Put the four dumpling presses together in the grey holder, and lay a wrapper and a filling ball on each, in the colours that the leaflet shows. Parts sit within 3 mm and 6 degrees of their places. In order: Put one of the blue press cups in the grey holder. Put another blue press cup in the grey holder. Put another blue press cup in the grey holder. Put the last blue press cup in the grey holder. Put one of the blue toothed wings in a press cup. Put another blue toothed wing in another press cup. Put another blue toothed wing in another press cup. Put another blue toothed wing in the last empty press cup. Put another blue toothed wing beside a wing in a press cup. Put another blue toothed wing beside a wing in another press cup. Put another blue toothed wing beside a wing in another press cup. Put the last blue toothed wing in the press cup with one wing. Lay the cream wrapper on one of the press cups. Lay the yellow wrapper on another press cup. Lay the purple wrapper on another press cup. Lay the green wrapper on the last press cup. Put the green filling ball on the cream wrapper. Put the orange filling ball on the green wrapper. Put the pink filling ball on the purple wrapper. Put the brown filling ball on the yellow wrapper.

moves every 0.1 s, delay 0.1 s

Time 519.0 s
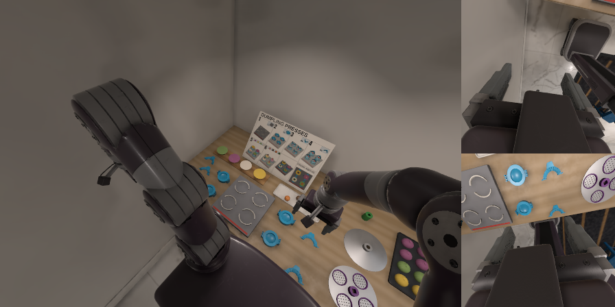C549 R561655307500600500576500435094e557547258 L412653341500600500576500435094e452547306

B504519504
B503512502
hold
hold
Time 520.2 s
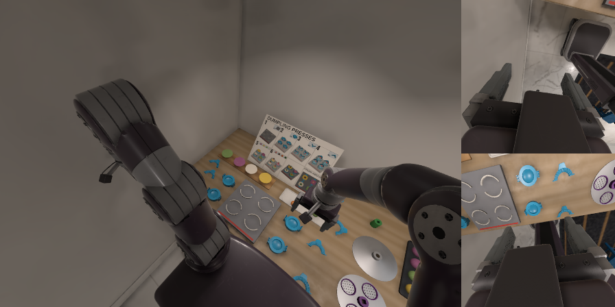C549 R560656309500600500576500435094e554548262 L411653343500600500576500435094e449548310

R500503499500498500500 L504503502500503500500
R498508499500494500487 L510507505500507500487
R496514498500486500500 L524513513500514500500
R495519498500479500500 L537519520500521500500
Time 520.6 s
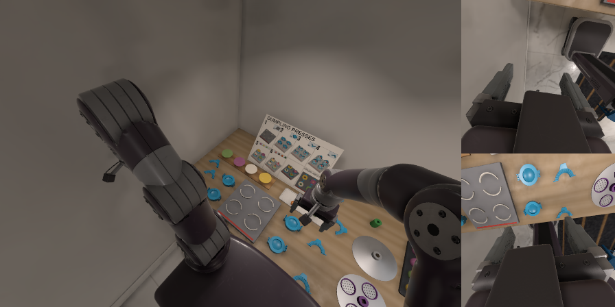C549 R559658309500600500580500440094e554548263 L414656345500600500571500430081e449548311

R494525497500471500500 L548526525500528500500
R492528497500466500500 L553531528501532500500
R490532497500463500500 L556536529501533499500
R489533497501463500500 L555538530501533499500
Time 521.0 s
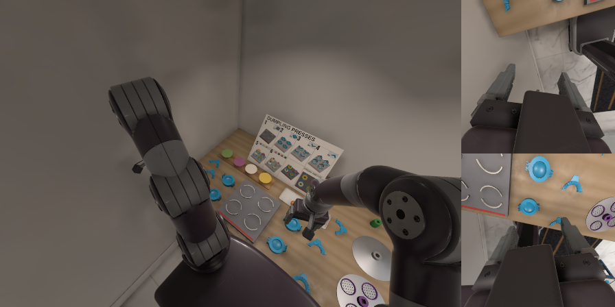C549 R556669308500600499598500480081e553553269 L434668356499600499537500407081e454552321

R489535496501462501500 L554539530501534499500
R489537496500462501500 L554539529501534499500
R489536496500462500500 L555539530501534499500
R490535496501462500500 L555537532501534499500
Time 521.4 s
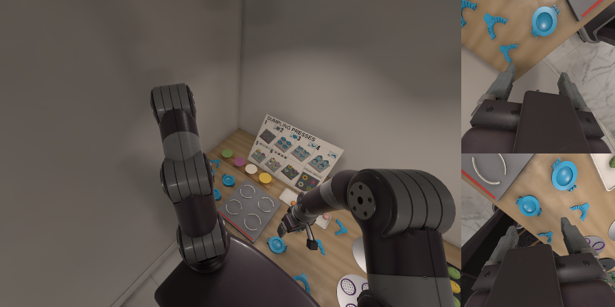C549 R551685307500600499594500535081e551562278 L456684369499600499489499401081e462563337

R489533495501463501500 L555535533501533499500
R489531494501464501500 L555534532502533499500
R490531495501468500500 L551533528502530499500
R491531496501474500500 L543531523501526498500
